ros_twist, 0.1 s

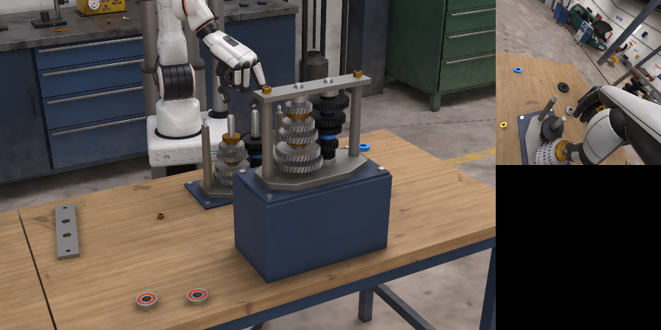R 457 160 1073, 0 0 -100, 56 83 0, 60, tips 21 26 177, 34 107 178, 9 107 178, -14 57 94, -30 55 85. Base. Camera 2159 -73 1676, -90 13 -43, 16 99 -2

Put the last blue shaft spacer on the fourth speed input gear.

twist: {linear: {x: -0.065, y: 0.189, z: 0.015}, angular: {x: -0.01, y: -0.02, z: -0.13}}
gripper: {position: 0.060}
thumb: {thumb_x: 0.000, thumb_y: 0.000, thumb_z: 0.000}
index: {index_x: 0.000, index_y: 0.000, index_z: 0.000}
middle: {middle_x: 0.000, middle_y: 0.000, middle_z: 0.000}
ring: {ring_x: 0.000, ring_y: 0.000, ring_z: 0.000}
little: {little_x: 0.000, little_y: 0.000, little_z: 0.000}
cmd_vel: {linear: {x: 0.000, y: 0.000}, angular: {z: 0.00}}
